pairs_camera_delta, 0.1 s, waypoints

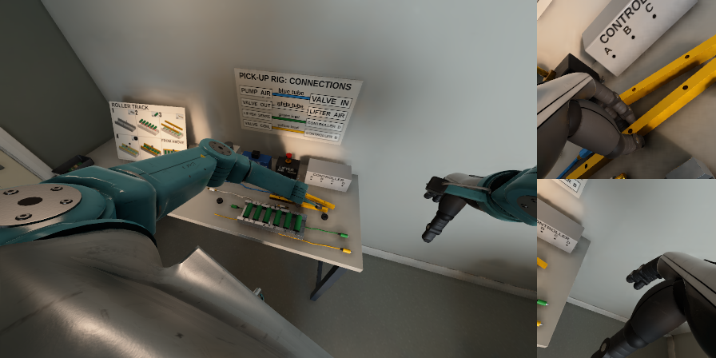R 336 73 371, 0 68 73, 57 -60 56, 96, tips 15 -12 123, 21 106 124, 4 106 125. L 131 102 792, 0 68 73, -26 71 -66, 13, tips 16 -33 125, 21 -61 126, 4 -61 126. Base. Head 35 47. Camera 668, 0 -68 -73

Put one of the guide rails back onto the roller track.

R: position x=+0 y=+0 z=-1 | L: position x=+0 y=-1 z=-1 rotation rx=+0.0 ry=-0.3 rz=+0.1 grip=-13 thumb thumb_x=+0 thumb_y=-10 thumb_z=-3 index index_x=-1 index_y=+6 index_z=-2 middle middle_x=+0 middle_y=+5 middle_z=-1 | base forward=+0 left=+0 turn_left=+0.0 | head pan=-0.2 tilt=+0.0
